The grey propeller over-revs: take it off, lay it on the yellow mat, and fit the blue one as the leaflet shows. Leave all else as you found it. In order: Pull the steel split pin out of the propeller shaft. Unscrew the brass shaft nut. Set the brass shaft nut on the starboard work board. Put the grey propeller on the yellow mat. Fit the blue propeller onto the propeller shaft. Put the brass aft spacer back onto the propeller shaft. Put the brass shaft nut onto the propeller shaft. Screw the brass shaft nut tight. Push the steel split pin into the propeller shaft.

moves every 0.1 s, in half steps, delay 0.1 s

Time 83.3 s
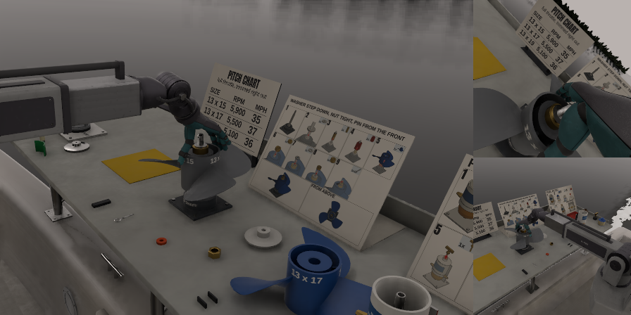C524 R481629546500600500562500578093t515477616i521616611m504618615r488619611l471614589e448578506

Rt501507504i500491506m500492505r500490506l500493506
Rt500510505i500489506m500490506r500490506l500491507
Rt500510505i500489506m500489505r500489504l501491506
Ri500501500m500489503r500489502l501491505
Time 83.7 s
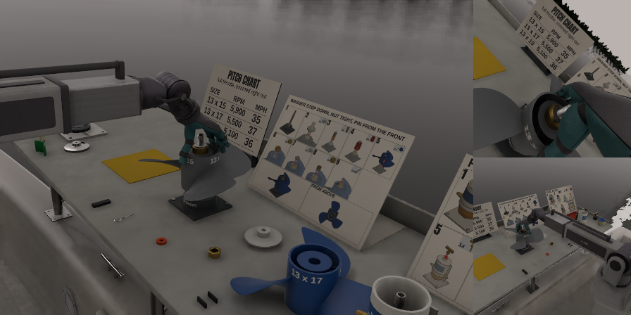C524 R481629546500600500562500578093t515484619i521609616m504610620r488609617l471606595e448578506

Rt500504502i500502499m500489501r500490501l501492504
Rt501495497i500496501m500499500r500498500l500497502
R499502498500500500500t501515501i500482505m500494501r500498500
R499502498t502540500i499474506m500487501r500497501
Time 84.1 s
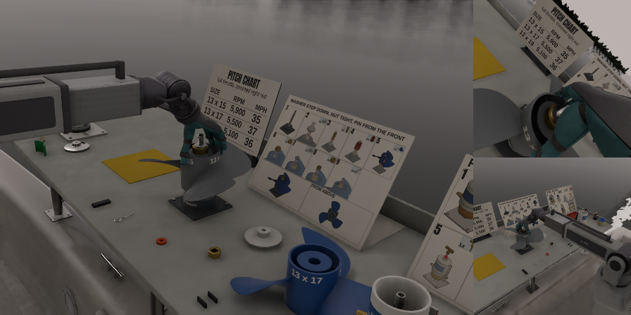C524 R481629546500600500562500578093t515488621i521609617m504603622r488598620l472597601e448578506

Rt504555495i499467505m500481501r500493501
Rt504554495r500496501
Rt503559492i499462505m500475499r500493501l500498501
Rt502559492l500496502
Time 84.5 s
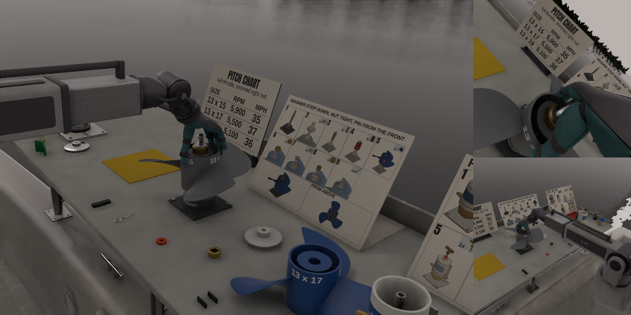C524 R481629546500600500562500578093t516492622i521606618m504602623r487597620l472597601e448578506

Ri499461505l500496502
hold
hold
R497492499
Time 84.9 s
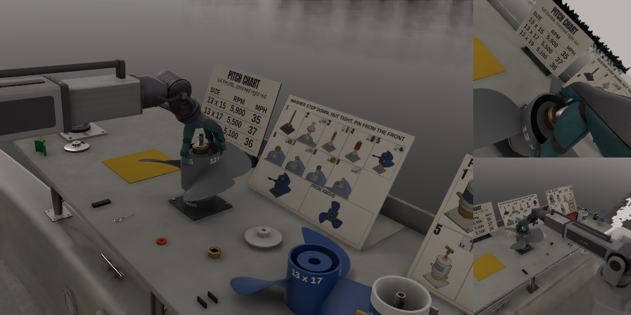C524 R481628546499600500562501578093t516492622i521607618m504601623r487596620l472593603e448578506

R497478499
R500460500
R500440500t503561491i499462505m500477500
R498424501
